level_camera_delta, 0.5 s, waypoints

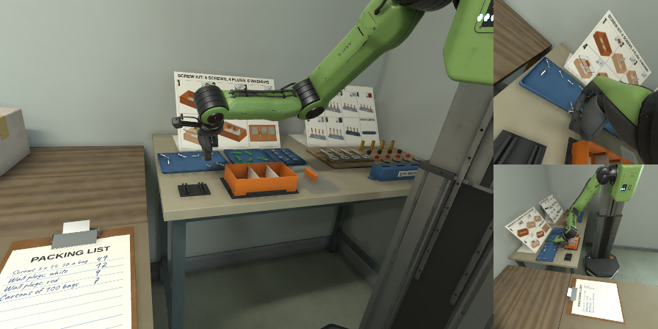R -84 297 751, 13 98 15, -24 -12 97, 0, tips 18 38 106, 20 53 108, 7 45 62, -11 43 56. Base. Camera 1156, 4 37 93, 99 -11 0

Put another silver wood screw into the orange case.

R594500465496439490500t501506497i501494496m500500500r500500500 B500500500
